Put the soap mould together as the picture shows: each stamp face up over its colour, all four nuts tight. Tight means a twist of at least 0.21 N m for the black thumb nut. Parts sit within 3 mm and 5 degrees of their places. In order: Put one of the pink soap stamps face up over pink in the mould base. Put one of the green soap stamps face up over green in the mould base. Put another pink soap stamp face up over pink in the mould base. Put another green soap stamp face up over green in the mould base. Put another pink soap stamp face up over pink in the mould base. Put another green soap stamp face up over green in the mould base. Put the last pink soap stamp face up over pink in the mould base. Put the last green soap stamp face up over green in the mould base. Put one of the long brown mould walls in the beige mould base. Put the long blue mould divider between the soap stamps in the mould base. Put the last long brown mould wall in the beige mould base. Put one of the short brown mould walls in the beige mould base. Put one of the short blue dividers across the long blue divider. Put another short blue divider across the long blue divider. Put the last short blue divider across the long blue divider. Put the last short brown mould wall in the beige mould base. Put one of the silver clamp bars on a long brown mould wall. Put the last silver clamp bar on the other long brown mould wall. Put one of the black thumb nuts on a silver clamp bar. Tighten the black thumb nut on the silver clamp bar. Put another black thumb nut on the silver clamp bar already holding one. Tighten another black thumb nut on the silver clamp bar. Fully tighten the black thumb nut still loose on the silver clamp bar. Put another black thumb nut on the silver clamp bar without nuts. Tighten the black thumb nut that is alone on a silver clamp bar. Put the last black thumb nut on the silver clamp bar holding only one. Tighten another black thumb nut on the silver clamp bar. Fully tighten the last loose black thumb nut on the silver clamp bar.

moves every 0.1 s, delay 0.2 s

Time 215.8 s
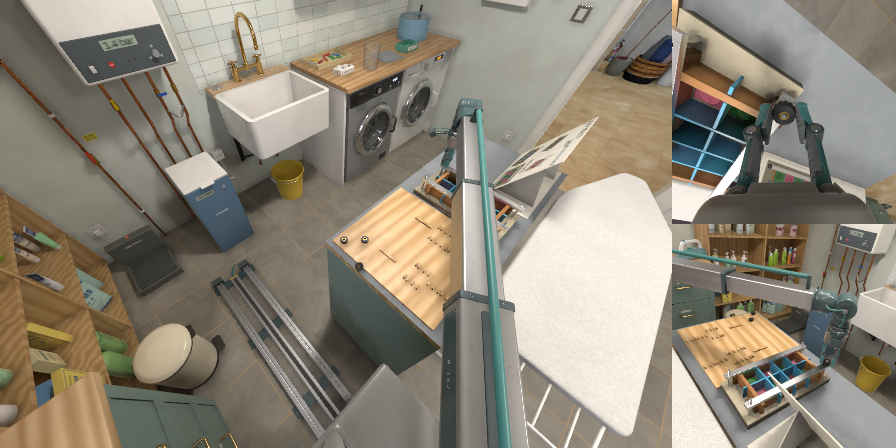C552 R623661466500600500532500595029e616605442

R500500500500565500500
R500500500500566500500
R500500500500563500500
R500500500500544500500
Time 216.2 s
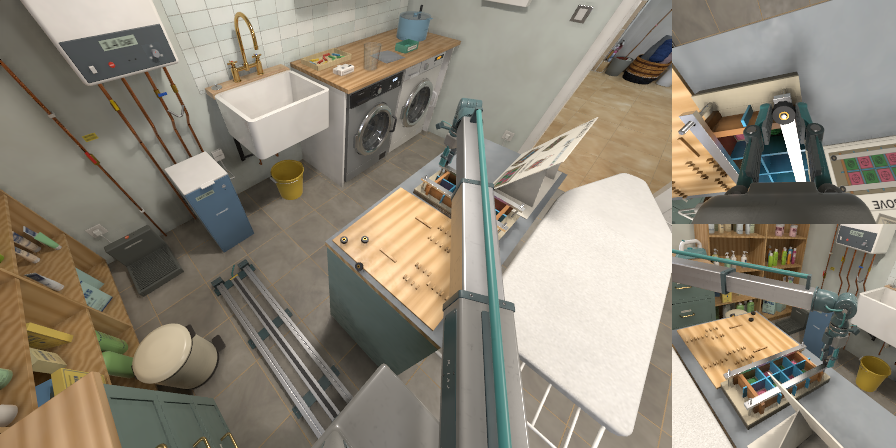C552 R623661466500600500590500545029e616605442

R500500500500523500500
hold
hold
hold
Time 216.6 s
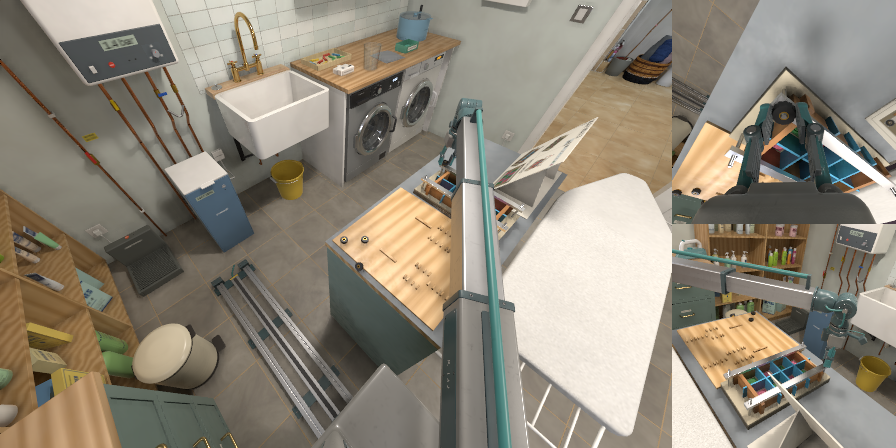C552 R623661466500600500600500490029e616605442

R500500500500495500514
R500500500500487500512
R500500500500470500500
R500500500500453500500
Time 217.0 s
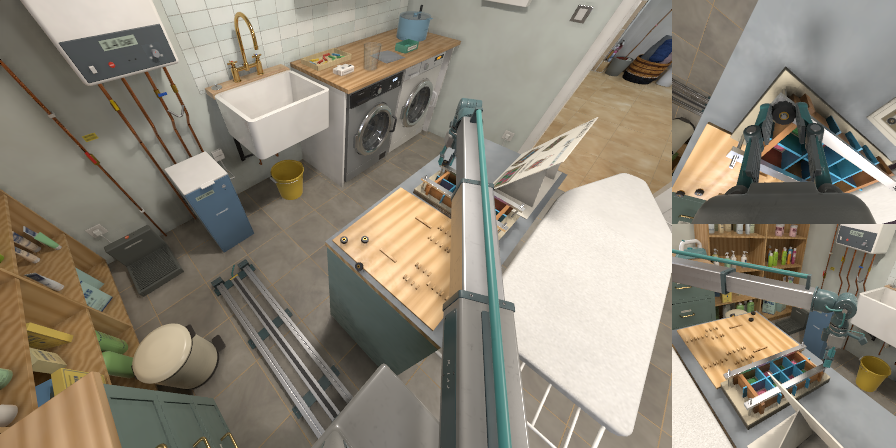C552 R623661466500600500599500488029e616605442

R500500500500440500500
R500500500500435500500
R500500500500434500500
R500500500500434500500
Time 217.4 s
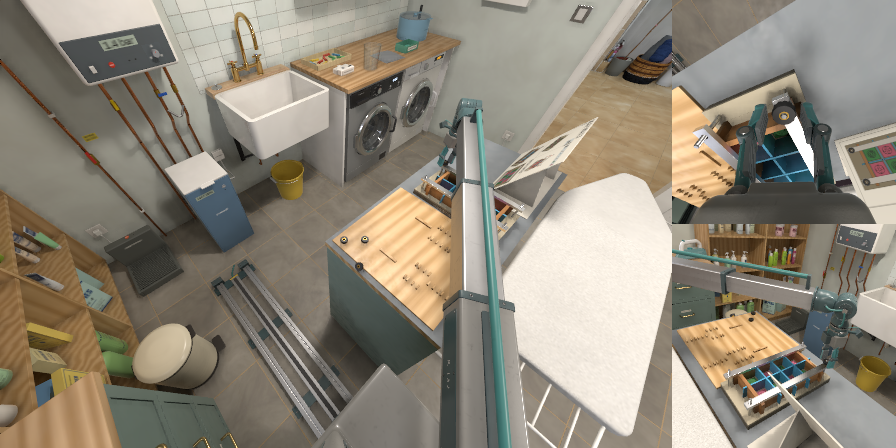C552 R623661466500600500590500543041e616605442

R500500500500434500500
R500500500500435500500
R500500500500435500500
R500500500500435500500
